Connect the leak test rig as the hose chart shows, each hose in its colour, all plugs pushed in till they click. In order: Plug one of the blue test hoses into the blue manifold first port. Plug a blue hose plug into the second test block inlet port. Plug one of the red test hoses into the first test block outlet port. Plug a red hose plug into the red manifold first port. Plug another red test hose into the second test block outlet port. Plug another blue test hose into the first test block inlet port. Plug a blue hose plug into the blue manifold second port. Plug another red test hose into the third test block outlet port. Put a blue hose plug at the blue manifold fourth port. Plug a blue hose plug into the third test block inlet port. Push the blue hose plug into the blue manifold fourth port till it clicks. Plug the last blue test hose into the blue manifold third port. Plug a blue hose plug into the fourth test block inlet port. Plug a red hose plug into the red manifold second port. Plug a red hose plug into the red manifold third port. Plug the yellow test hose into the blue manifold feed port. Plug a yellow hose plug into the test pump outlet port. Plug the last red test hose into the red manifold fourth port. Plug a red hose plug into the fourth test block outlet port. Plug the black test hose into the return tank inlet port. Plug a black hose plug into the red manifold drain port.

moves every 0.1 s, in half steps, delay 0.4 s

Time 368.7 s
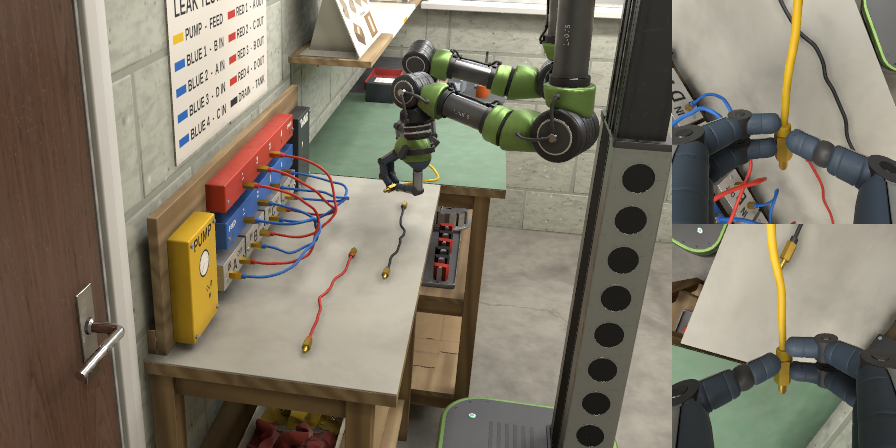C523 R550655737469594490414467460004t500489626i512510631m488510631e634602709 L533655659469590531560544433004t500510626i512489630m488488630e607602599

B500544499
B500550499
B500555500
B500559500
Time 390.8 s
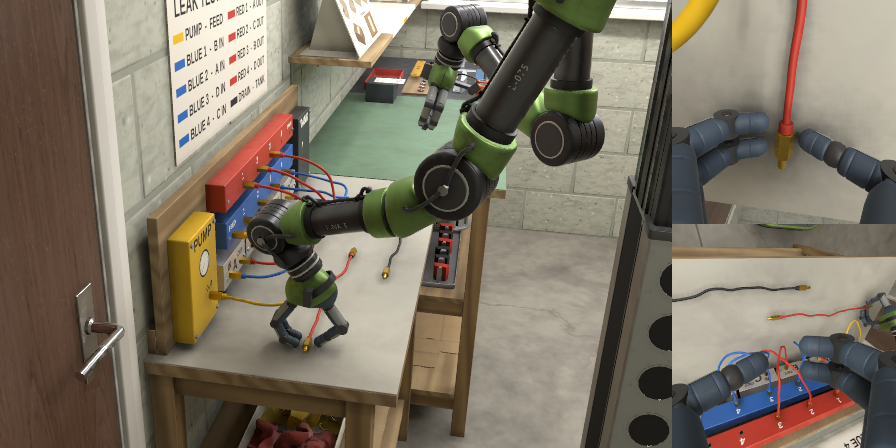C523 R548619654469590468495465406024t500479629i512520631m488520630e605602591 L487688547495600501598506483023t500520628i512480630m488480631e541595511

Lt500501501i500505500m500502500
Li500502500m500500499
L500500500t500496498i500503498m500504498
L501496498t500490495i500506496m500508496
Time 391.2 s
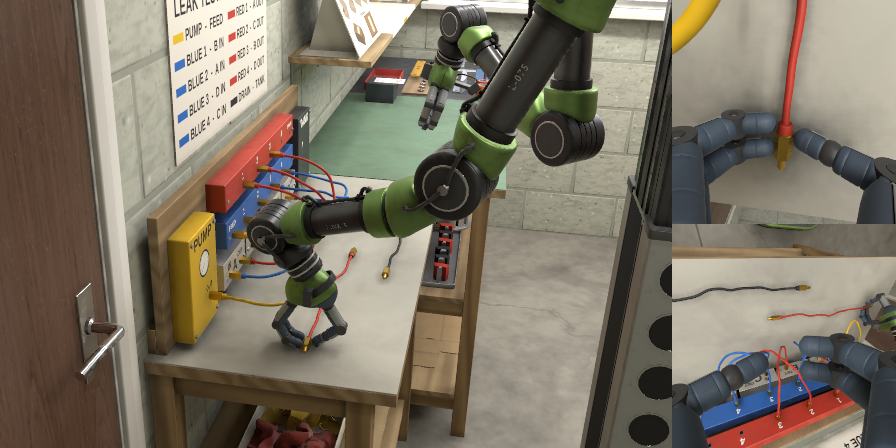C523 R548619654469590468495465406024t500479629i512520631m488520630e605602591 L487688547494600501598506483013t500516628i512485630m488485631e541595511

L501492498t500486492i500509494m500511494
L501484498
L501480498t500491496m500509496
L500466500i500509495m500510495
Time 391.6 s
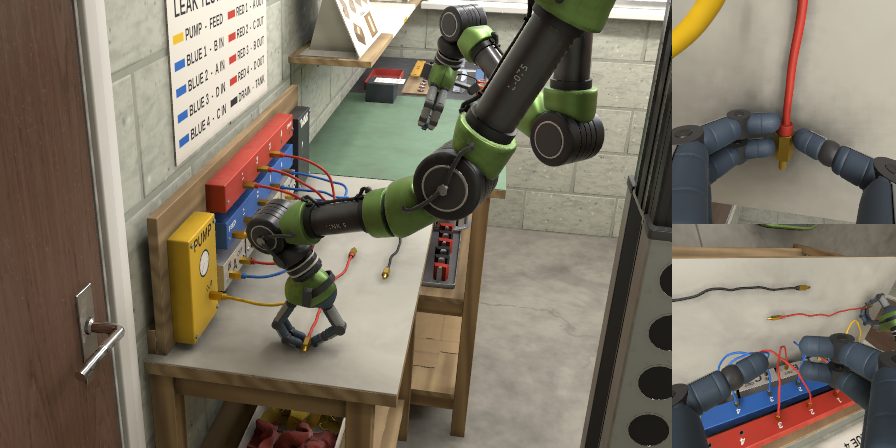C523 R548619654469590468495465406024t500479629i512520631m488520630e605602591 L487688547494600501598506483011t500516628i512488631m488486631e541595511

L502450501t500492496i500510495m500511494
L504450502t500491495
L504466502
hold
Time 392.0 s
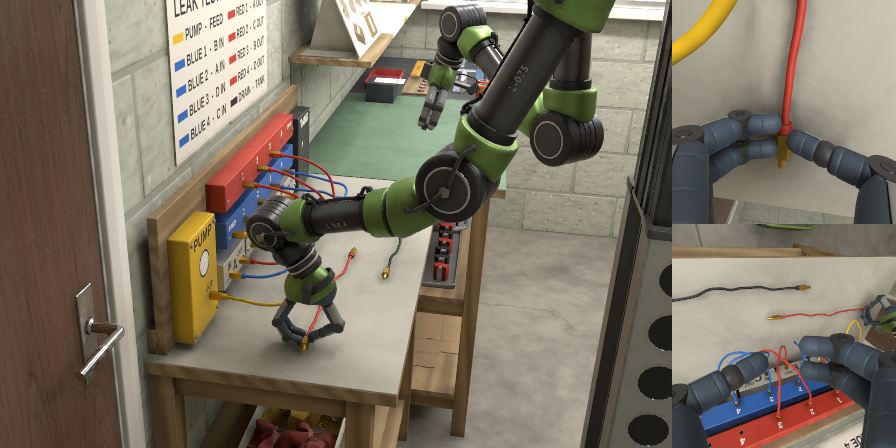C523 R547619654469590468495465406024t500479629i512520631m488520630e605602591 L487686547494600501598506483005t500511626i512489630m488488630e542596511

hold
hold
R498506490500504500500 L508496492502498505500
R493516477501510498500 L515490487502498510500i500511493m500512493
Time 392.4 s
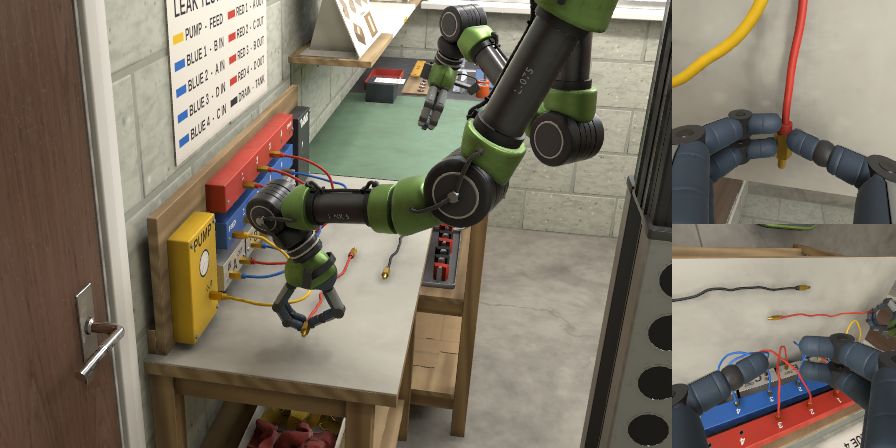C523 R548618654469590468495465406024t500479629i512520631m488520630e605602591 L487679547494600501598506483004t500510626i512490630m488488631e545597509

R482536457500522496500 L527484473504496515500
R471552437501532492500 L539476460505492518500
R460568417500542489500 L558476447503486519500
R454578406500548489500 L573478438497480516500
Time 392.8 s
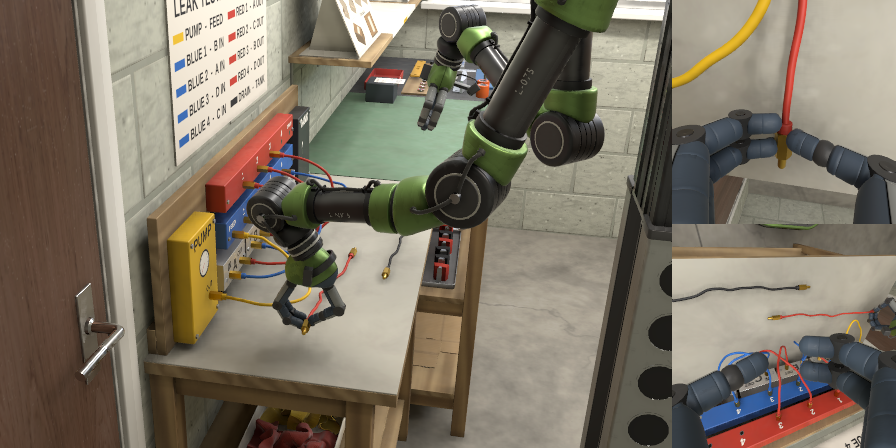C523 R547619654469590469494465406024t500479629i512520631m488520630e605602590 L487678547493600502598508484004t500510626i512490630m488488631e546597509

R449586397498552488500 L588486429488472512500
R444590393498556488500 L596494420482466507500
R441590389497558488500 L603496414476462505500t500491496
R441588389496558489500 L605496408473458501500
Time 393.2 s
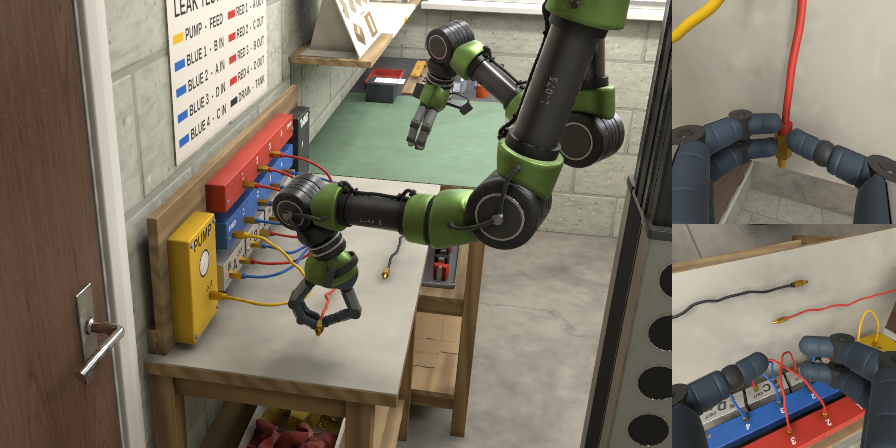C523 R541629643468591475474466410024t500479629i512520631m488520630e613601586 L494675540482598503598518489004t500511627i512490630m488489631e559601501

R441584389493558491500 L604496406472456499500
R441584391491556492500 L600498406471456496500
R443582396488556493500 L593498412472458494500
R445578402487554494500 L585496421474462495500
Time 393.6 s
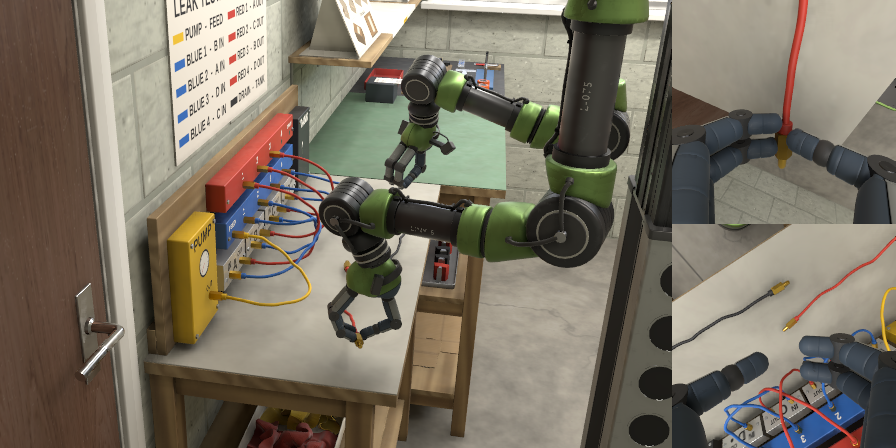C523 R532644624469594485444469424024t500479629i512520631m488520630e621600593 L510673526478597488597522507004t500511627i512490630m488489631e578603491

R450572409487550494500 L566496439480472496500
R454566416488544493500 L547500457486480496500
R464550436491534492500 L526502476
R475532457492524492500 L511502490496494498500
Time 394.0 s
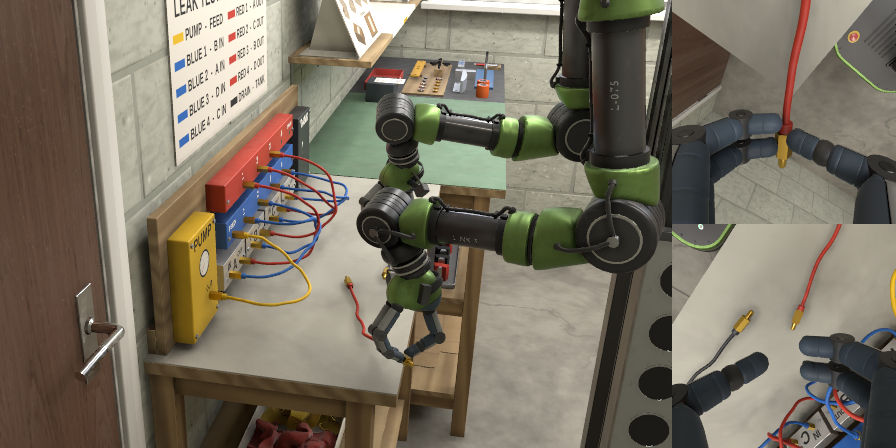C523 R522659606469595492420470448024t500479629i512520631m488520630e612602600 L527673510486594468593523528004t500511627i512490630m488489631e592601483

R488514477495514496500
hold
hold
hold
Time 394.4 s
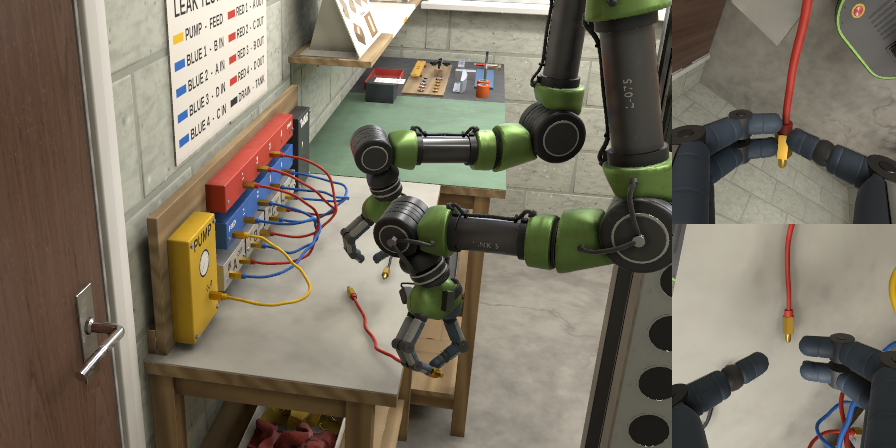C523 R515670593472596495409471471024t500479629i512520631m488520630e600603601 L535673503492591459590524536004t500511627i512490630m488489631e598599481

hold
Lt500492497m500512492
R500500500
R499500502
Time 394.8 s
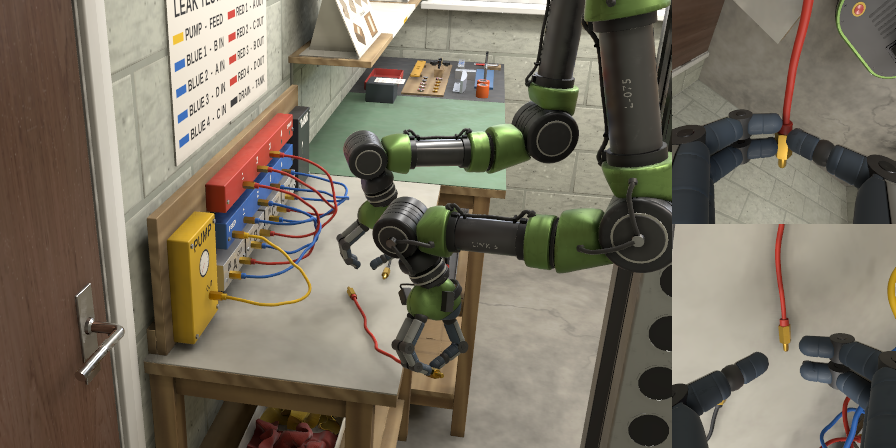C523 R514671591473596495407472475024t500479629i512520631m488520630e597603601 L535673503493591459590524537004t500511627i512490630m488489631e598599481

hold
hold
hold
R495524496501502492500
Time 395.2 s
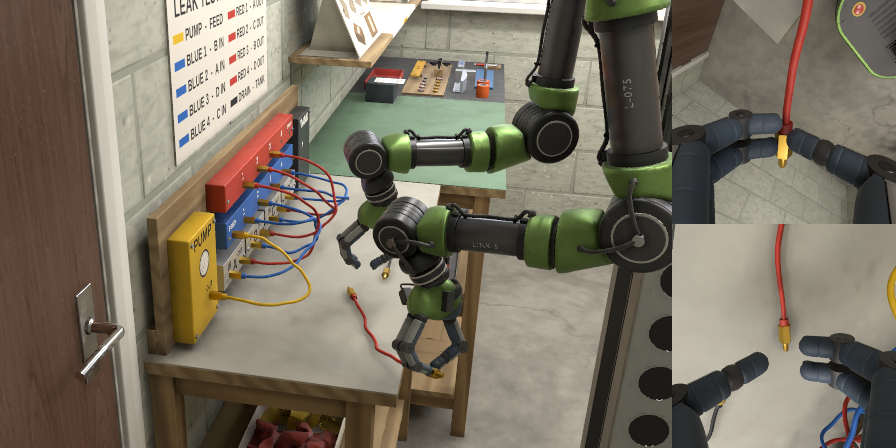C523 R513671591473596494407472475024t500479629i512520631m488520630e597603601 L535673503493591459590524537004t500511627i512490630m488489631e598599481

R489550491504504482500
R478572490504504471500
R475576491506504466500
R480564496503504473500
R491548496503502484500
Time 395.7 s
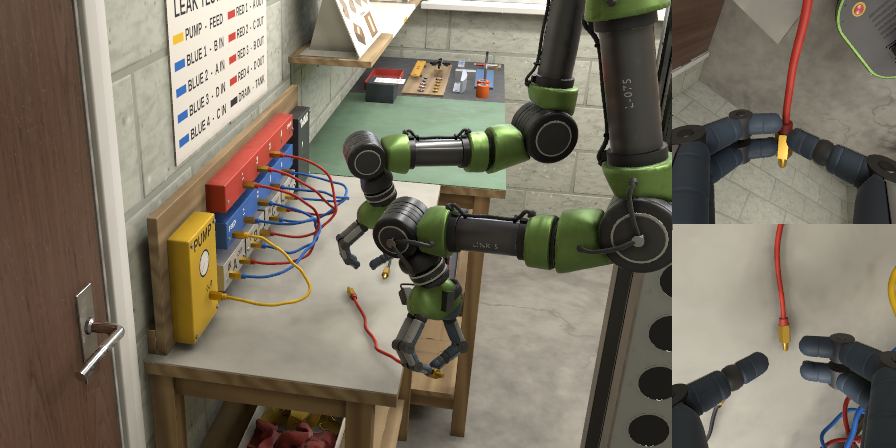C523 R513672591474596495407473475024t500479629i512520631m488520630e596603600 L535673503493591459590524537004t500511627i512490630m488489631e598599481

R500532500
R504522502
R502512501
hold
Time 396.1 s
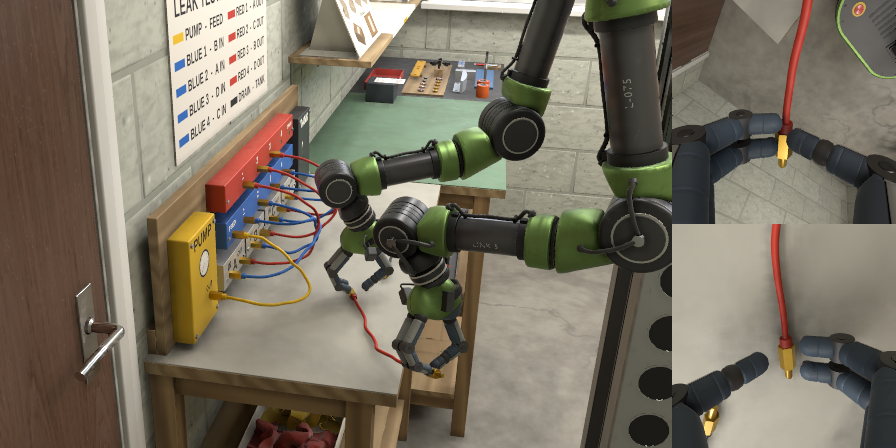C523 R509685590491600498403491477024t500479629i512520631m488520630e579601598 L535673503493591459590524537004t500511627i512490630m488489631e598599481

R500510500t500498503
Rt500501503i500496500m500496500
Rt500502503i500495500m500495500
Rt500502502i500495500
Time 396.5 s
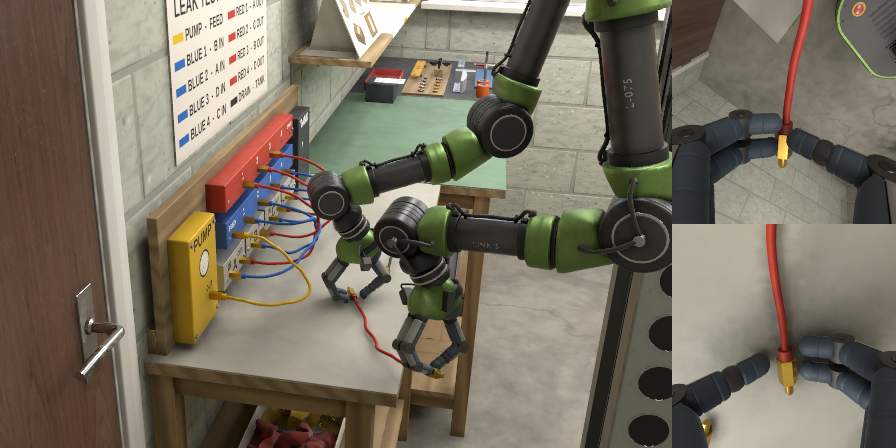C523 R509689590494600499403494477022t500481627i512520631m488520630e575600597 L536673503493591459590524537004t500511627i512490630m488489631e598599481

Rt500502502i500495500m500495500
Rt500502502i500495500m500495500
Ri500495500m500495500 Li500511492m500513491
Rt500497503i500495500m500501500
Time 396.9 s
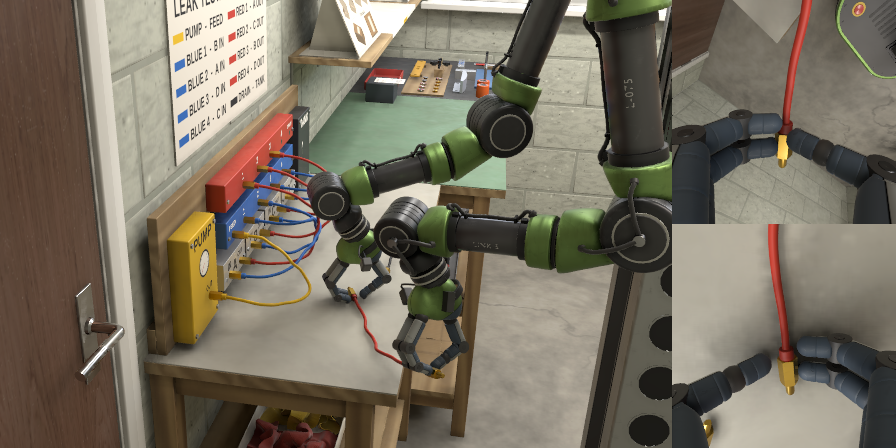C523 R510689590494600499403494477018t500482627i512518631m488517630e574600597 L535673503493591459590524537004t500511627i512490630m488489631e598599481

R497506501t500500501i500498499m500498499
R497504501t500505498i500495497m500494497
R500500500t500511495i500492495m500490495
R500494500t500512494i500491495m500490495
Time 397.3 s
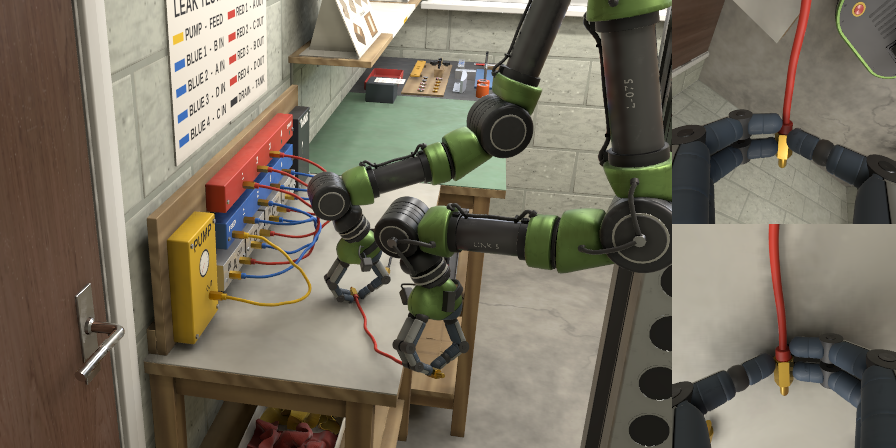C523 R510689590494600499403494477011t500485627i512513631m488513631e574600597 L535673503493591459590524537004t500511627i512490630m488489631e598599481

R503482499i500491495m500490495 L502498501
R503472497499500502500i500490494m500489494
R507458490497500512500t500508496i500491495m500491495
R507446483496500520500m500490495
